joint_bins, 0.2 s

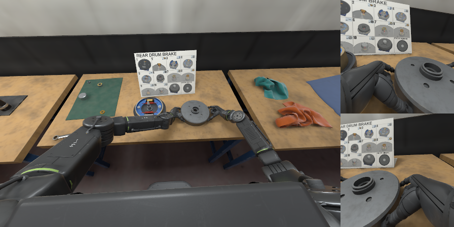R joints 12 37 -15 75 81 -37 4, 555 -281 20, 13 69 -71, 98 -18 1, 62, tips 12 -12 103, 13 90 103, 5 37 63, -8 33 56, -18 33 50. L joints 57 12 -102 71 -3 -32 142, 557 -105 19, 11 -69 -71, -99 -15 -1, 62, tips 12 10 103, 13 -92 103, 5 -36 62, -8 -34 56, -18 -33 50. Torso joints 784. Base. Head -3 54. Camera 125 -6 644, 58 -3 -81, -5 -100 0

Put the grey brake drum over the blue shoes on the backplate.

128 128 127 129 126 129 130 150 128 128 128 128 125 128 128 128 128 128 128 128 128 128 128 128 127 128 126 128 128 128 148 128 128 128 128 129 128 128 128 128 128 128 128 128 128 128 128 128 128 128 128 128
